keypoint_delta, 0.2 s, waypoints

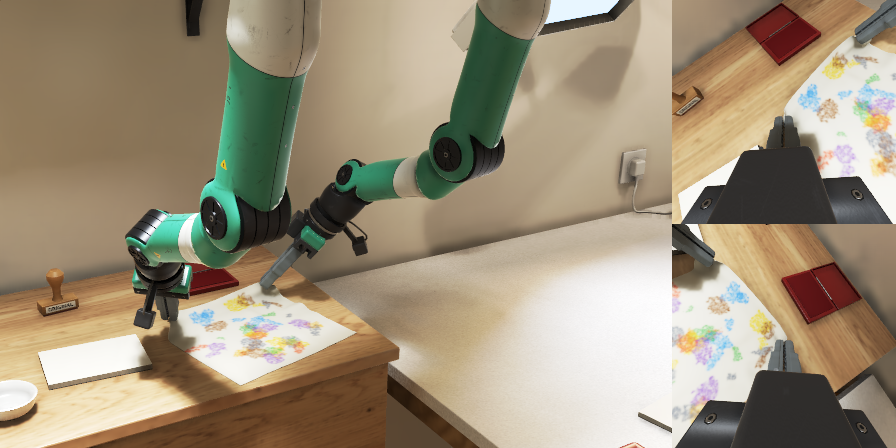R -112 623 1415, -63 77 11, 4 -11 99, 2. L -258 622 1280, -7 77 64, 99 11 -2, 2. Base. Camera 1518, 0 34 94, 100 -1 0

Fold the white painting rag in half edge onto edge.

R517473472497494526497491517 L529474480472493506482490505 B500500500
